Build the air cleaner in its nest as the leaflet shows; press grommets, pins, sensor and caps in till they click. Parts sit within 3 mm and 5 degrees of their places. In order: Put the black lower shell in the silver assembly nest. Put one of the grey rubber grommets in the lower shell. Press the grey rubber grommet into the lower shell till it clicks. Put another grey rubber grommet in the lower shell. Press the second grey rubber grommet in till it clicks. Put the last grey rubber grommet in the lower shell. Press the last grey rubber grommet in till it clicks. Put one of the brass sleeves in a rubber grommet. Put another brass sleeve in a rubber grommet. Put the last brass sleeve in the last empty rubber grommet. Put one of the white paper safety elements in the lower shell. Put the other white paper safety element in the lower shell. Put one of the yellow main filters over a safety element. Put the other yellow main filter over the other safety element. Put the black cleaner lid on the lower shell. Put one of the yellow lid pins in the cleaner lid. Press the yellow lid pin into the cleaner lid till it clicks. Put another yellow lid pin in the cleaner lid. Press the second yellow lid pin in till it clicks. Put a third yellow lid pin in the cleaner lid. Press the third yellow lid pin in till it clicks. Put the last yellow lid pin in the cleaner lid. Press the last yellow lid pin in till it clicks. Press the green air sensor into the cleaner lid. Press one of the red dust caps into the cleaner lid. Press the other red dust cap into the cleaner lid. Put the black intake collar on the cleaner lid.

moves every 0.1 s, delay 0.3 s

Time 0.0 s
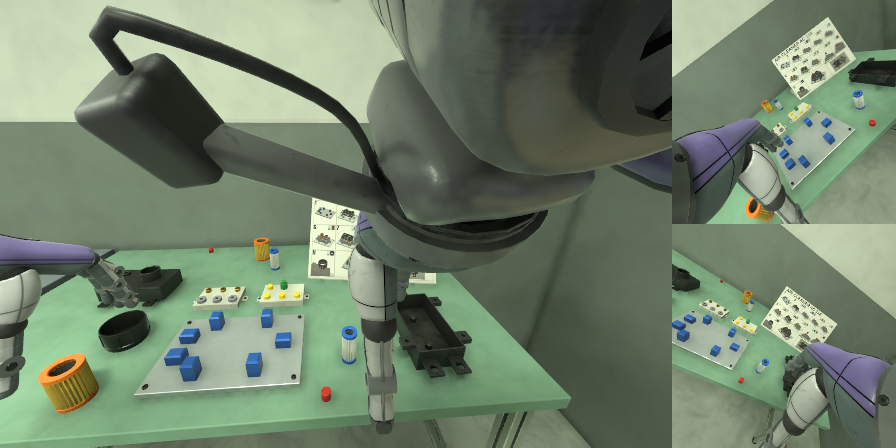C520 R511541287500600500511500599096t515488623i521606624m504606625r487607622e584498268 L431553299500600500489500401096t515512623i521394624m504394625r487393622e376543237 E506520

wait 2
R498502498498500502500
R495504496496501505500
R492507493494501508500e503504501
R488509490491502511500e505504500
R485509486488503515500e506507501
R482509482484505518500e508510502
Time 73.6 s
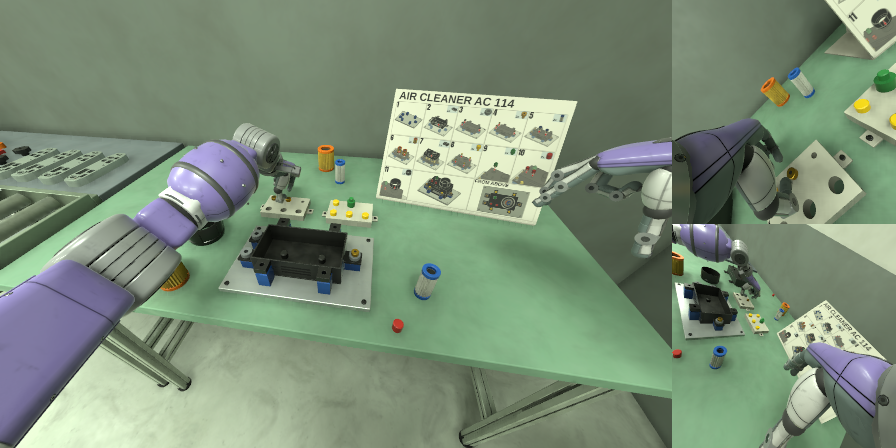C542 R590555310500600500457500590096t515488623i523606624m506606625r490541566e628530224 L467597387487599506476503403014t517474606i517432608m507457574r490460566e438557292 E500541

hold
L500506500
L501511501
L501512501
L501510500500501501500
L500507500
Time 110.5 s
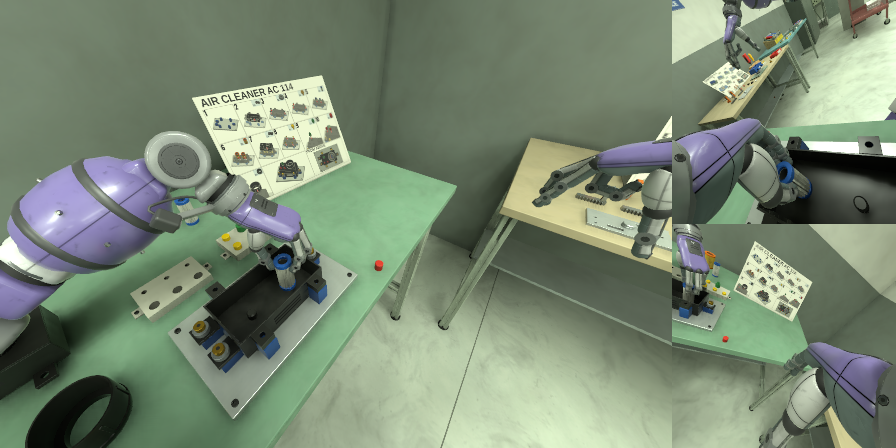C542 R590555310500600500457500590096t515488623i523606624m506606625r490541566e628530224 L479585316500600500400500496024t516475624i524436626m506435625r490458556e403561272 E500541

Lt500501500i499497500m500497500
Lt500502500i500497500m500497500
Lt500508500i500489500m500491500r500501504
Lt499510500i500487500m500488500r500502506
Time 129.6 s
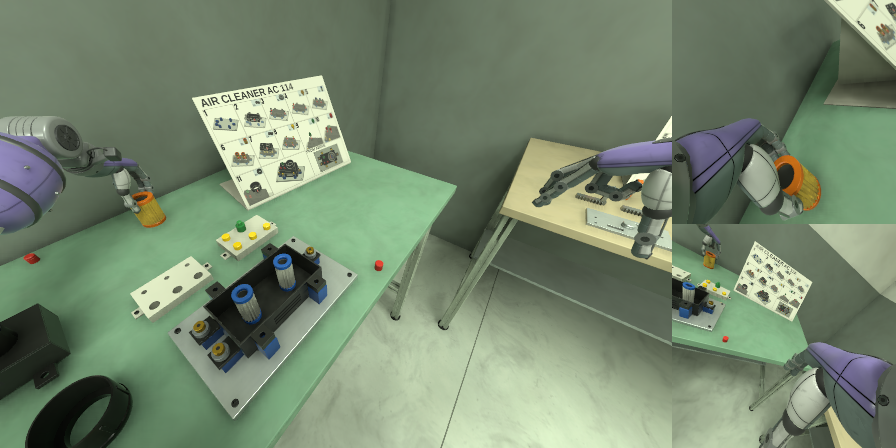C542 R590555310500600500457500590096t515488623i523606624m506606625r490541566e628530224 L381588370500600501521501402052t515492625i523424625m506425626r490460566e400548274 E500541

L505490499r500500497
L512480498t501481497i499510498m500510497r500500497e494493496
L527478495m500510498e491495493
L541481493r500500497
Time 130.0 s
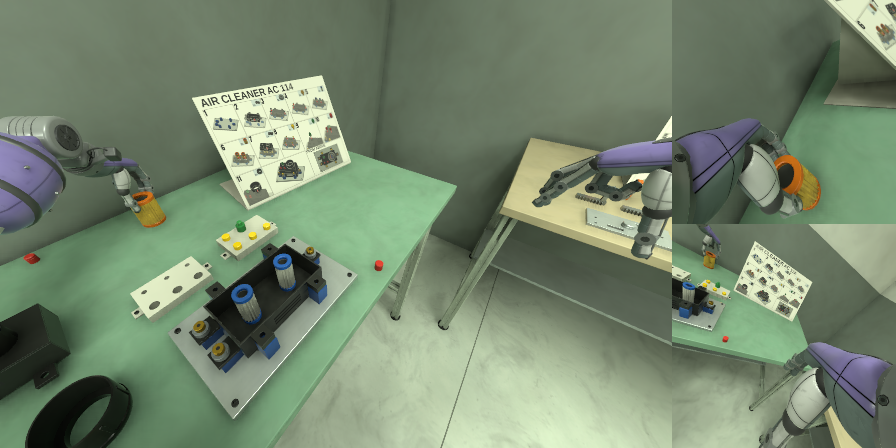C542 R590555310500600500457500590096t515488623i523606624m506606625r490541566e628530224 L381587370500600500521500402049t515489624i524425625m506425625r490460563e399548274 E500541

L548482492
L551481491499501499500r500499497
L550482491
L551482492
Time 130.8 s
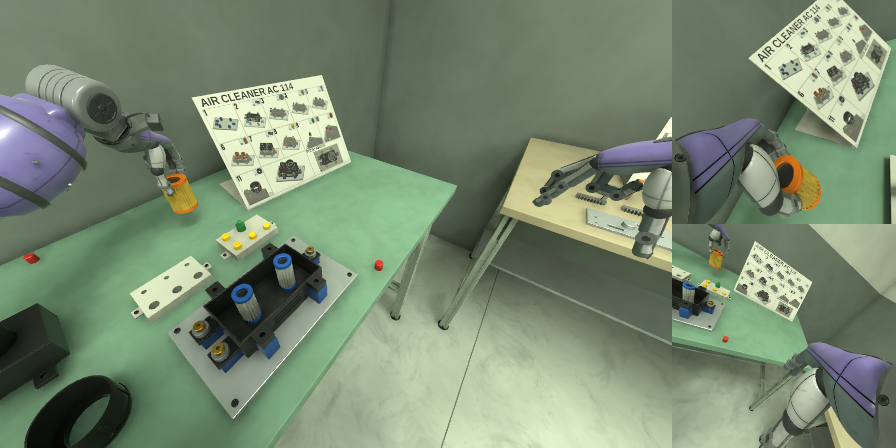C542 R590555310500600500457500590096t515488623i523606624m506606625r490541566e628530224 L416570364500600500520500402048t515489624i524426625m506425626r490459557e399547273 E500541

L550482492
L549482492500501500500
L549482492
L544485493e523492517
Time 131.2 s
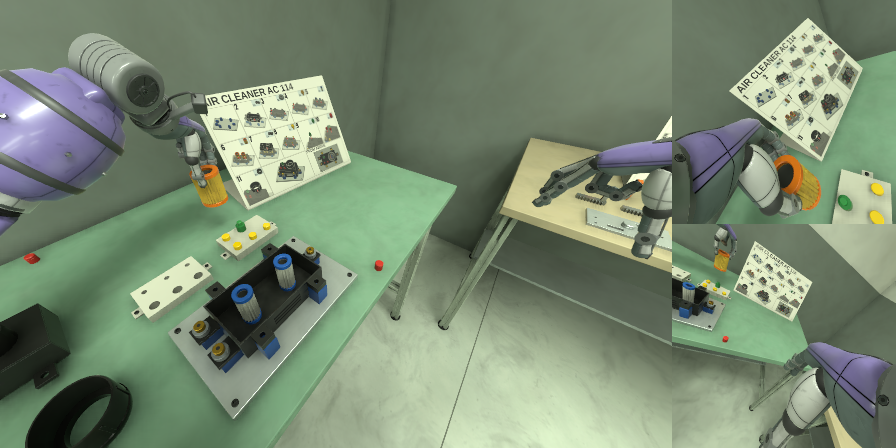C542 R590555310500600500457500590096t515488623i523606624m506606625r490541566e628530224 L438562360500600500519500402048t515489624i524426625m506425626r490458556e405544280 E500541

L532494495e516494511
L520503497
L508505498
hold
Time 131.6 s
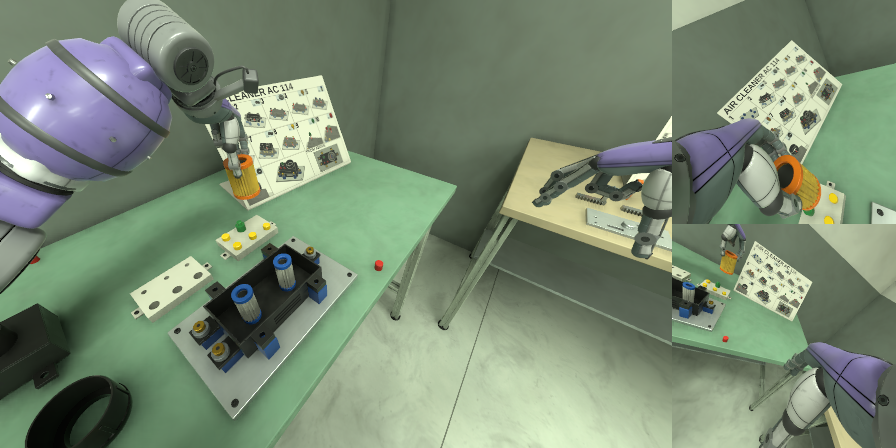C542 R590555310500600500457500590096t515488623i523606624m506606625r490541566e628530224 L458555357500600501519501402048t515489624i524426625m506425626r490458556e414542286 E500541

hold
Lt502481498r499499500
B499500501
B494499509
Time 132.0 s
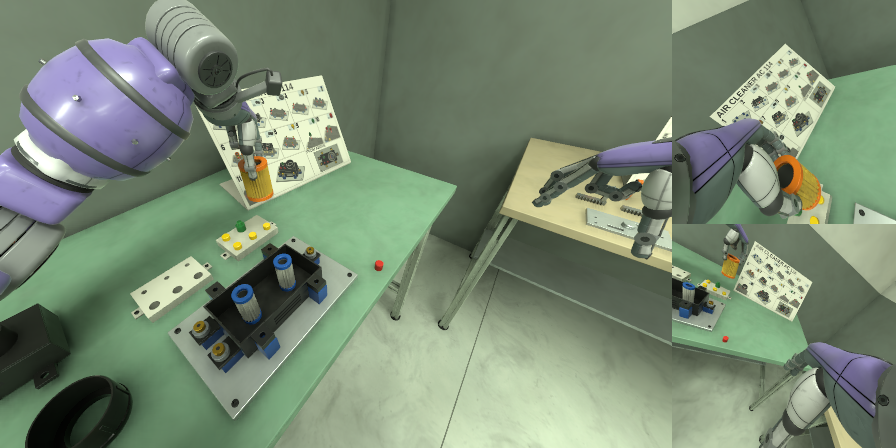C542 R590555310500600500457500590096t515488623i523606624m506606625r490541566e628530224 L461557356500600500519500402048t515489624i524426625m506425626r490458556e415542287 E500541

B485497525
B475495542
B467493555
B463491562
L501499500 B462491563
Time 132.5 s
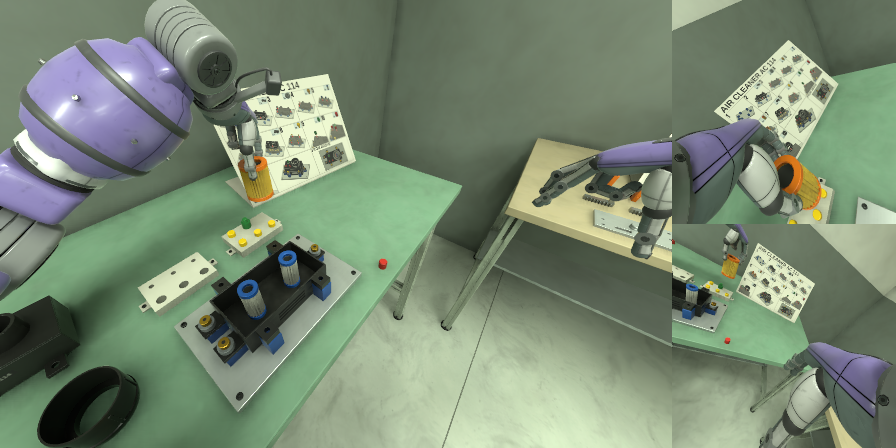C542 R590555310500600499457500590096t515488623i523606624m506606625r490541566e628529224 L461557356500600500519500402048t515489624i524426625m506425626r489457556e414542283 E500541

B465491560
B472493548
B481496533
B491498516
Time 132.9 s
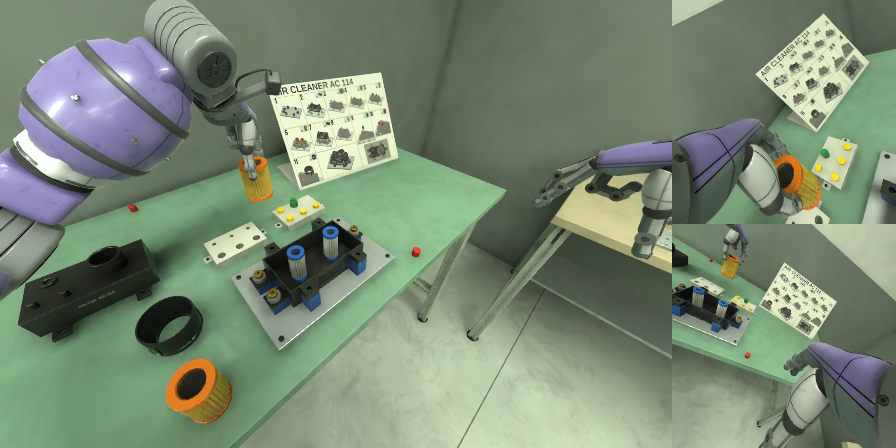C542 R590555310500600500457500590096t515488623i523606624m506606625r490541566e628530225 L462557356500600500518500402048t515489624i524426625m506425626r489457556e414542283 E500541

hold
hold
hold
hold
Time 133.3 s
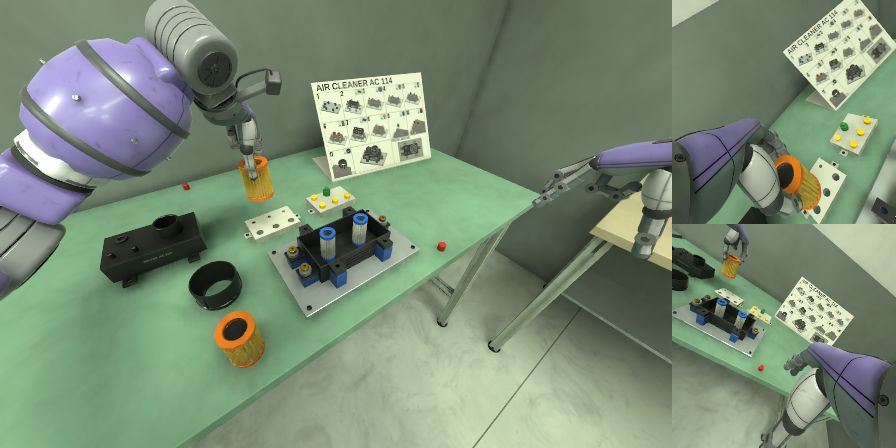C541 R590555310500600500457500590096t515488623i523606624m506606625r490541566e628530224 L462557356500600501518501402048t515489624i524426625m506425626r489457556e415542288 E500541

hold
hold
hold
L512501498
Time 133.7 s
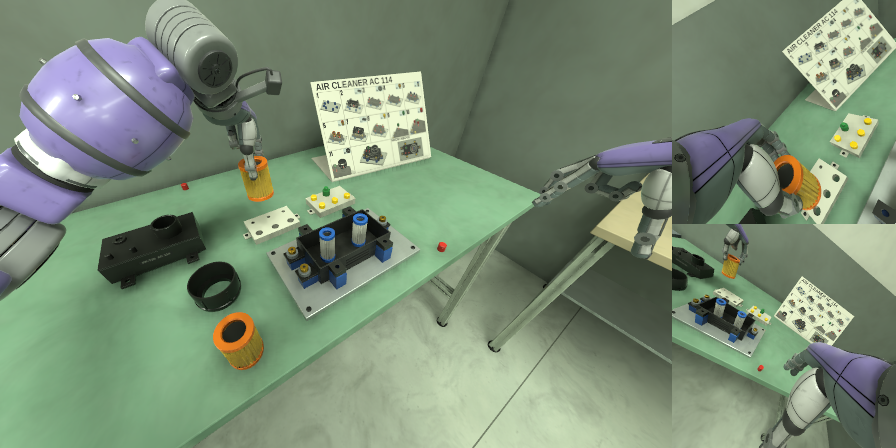C542 R590555310500600500457500590096t515488623i523606624m506606625r490541566e628530224 L462557356500600500518500402048t515489624i524426625m506425626r489457556e415542287 E500541

L526501495
L539502493500501500500
L548502492
L552503491500501500500
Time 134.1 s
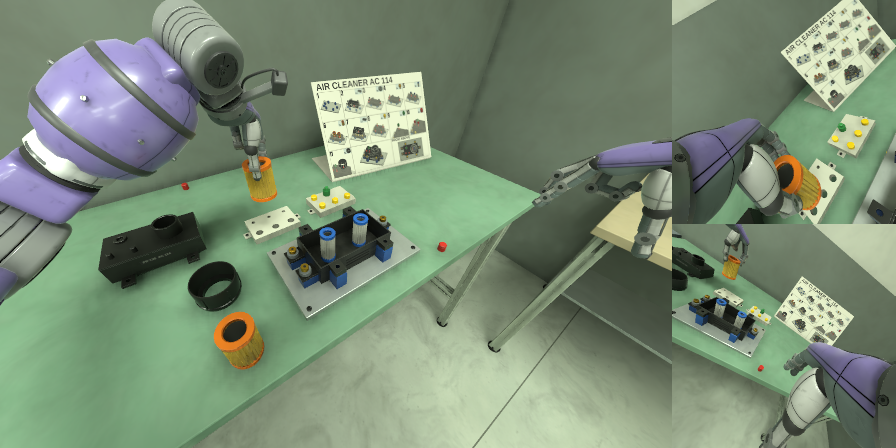C542 R590555310500600500457500590096t515488623i523606624m506606625r490541566e628530224 L467557355500600500518500402048t515489624i524426625m506425626r489457556e418543289 E500541

L553503490e534497512
L553503490500501500500
L552503490
L552504490500501500500e534487507
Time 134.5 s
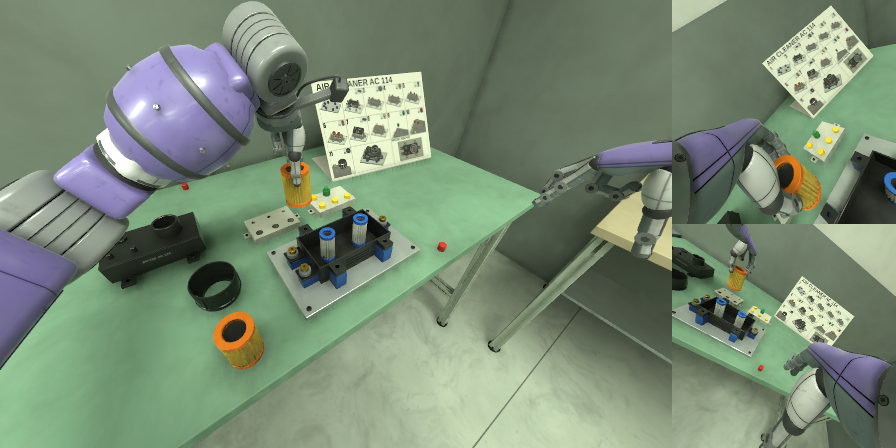C542 R590555310500600500457500590096t515488623i523606624m506606625r490541566e628530224 L489558351500600500517500401048t515489624i524426625m506425626r489457556e432542294 E500541

L547504492e527478505
L532507494500501499500e517481503
L519511496e508491501
L507508499e504496501
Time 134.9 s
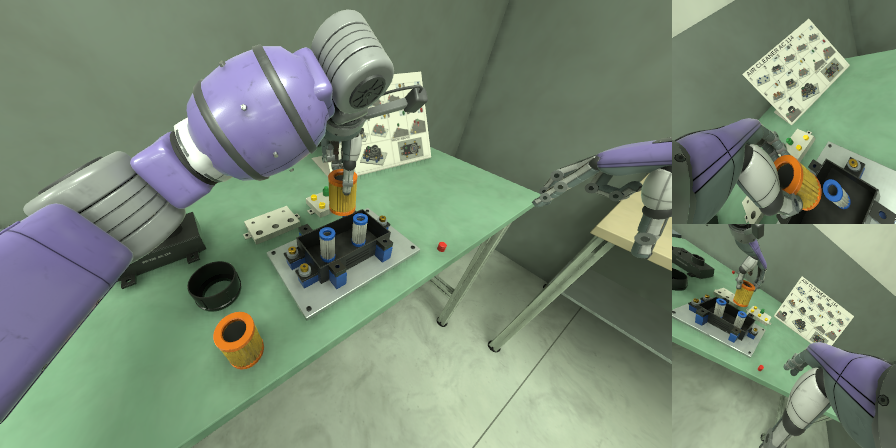C542 R590555310500600500457500590096t515488623i523606624m506606625r490541566e628530224 L510560347499600500516500401048t515489624i524426625m506425626r489457556e447537297 E500541

hold
L500499500500500500500
L500499500
hold
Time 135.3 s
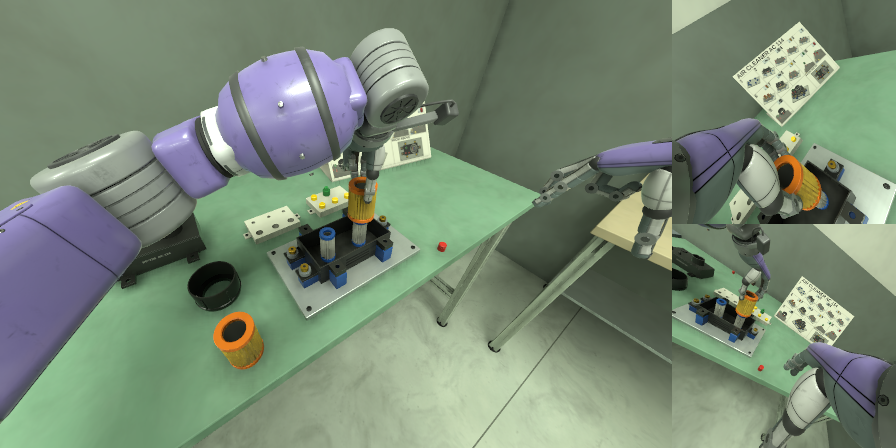C542 R590555310500600500457500590096t515488623i523606624m506606625r490541566e628530224 L516563346500600500515500401048t515489624i524426625m506425626r489457556e450534298 E500541

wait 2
L500501500
L500503500
L500511500
L500520500
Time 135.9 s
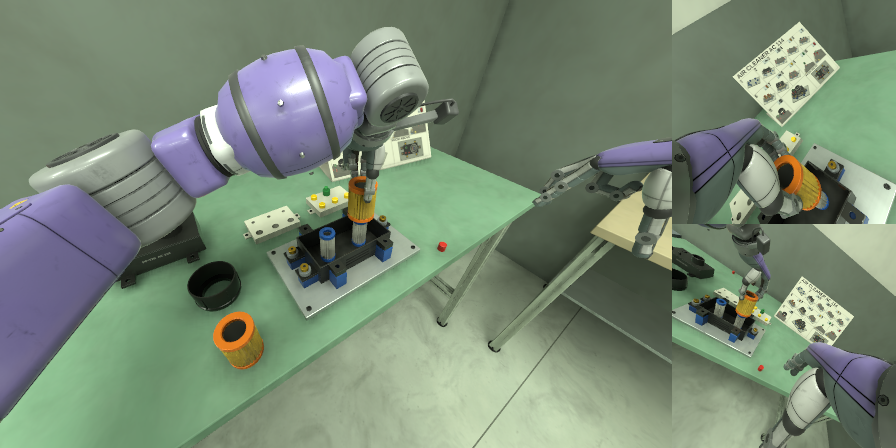C542 R590555310500600500457500590096t515488623i523606624m506606625r490541566e628530224 L516563346500600500515500401048t515489624i524426625m506425626r489457556e450534298 E500541

L500526500
L500528500
L500528500
L500527500e497512498
